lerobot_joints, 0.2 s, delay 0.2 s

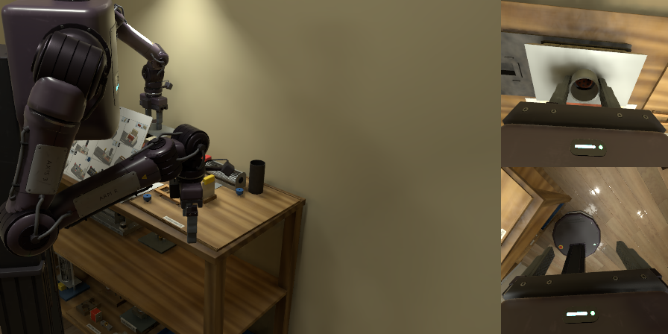R joints -22 8 -24 133 -5 -109 30, 288 -106 188, 0 0 -100, 0 -100 0, 110. L joints 58 91 -101 55 -53 23 102, 229 736 137, 0 0 -100, 64 -77 0, 47. Torso joints 930. Base. Camera 193 -1067 776, 22 89 -41, 98 -21 6
{"right_j1.pos": -22.2, "right_j2.pos": 8.3, "right_j3.pos": -23.9, "right_j4.pos": 132.6, "right_j5.pos": -5.3, "right_j6.pos": -109.1, "right_j7.pos": 30.2, "right_grip.pos": 100, "left_j1.pos": 58.1, "left_j2.pos": 90.6, "left_j3.pos": -101.4, "left_j4.pos": 55.1, "left_j5.pos": -52.6, "left_j6.pos": 23.4, "left_j7.pos": 102.2, "left_grip.pos": 43, "t1.pos": 930.3, "forward.pos": 0.0, "left.pos": 0.0, "turn_left.pos": 0.0}

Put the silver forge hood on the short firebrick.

{"right_j1.pos": -22.2, "right_j2.pos": 8.3, "right_j3.pos": -24.0, "right_j4.pos": 132.6, "right_j5.pos": -5.3, "right_j6.pos": -109.1, "right_j7.pos": 30.2, "right_grip.pos": 100, "left_j1.pos": 57.8, "left_j2.pos": 90.4, "left_j3.pos": -101.6, "left_j4.pos": 55.0, "left_j5.pos": -52.2, "left_j6.pos": 23.6, "left_j7.pos": 102.4, "left_grip.pos": 56, "t1.pos": 930.3, "forward.pos": 0.0, "left.pos": 0.0, "turn_left.pos": 0.0}
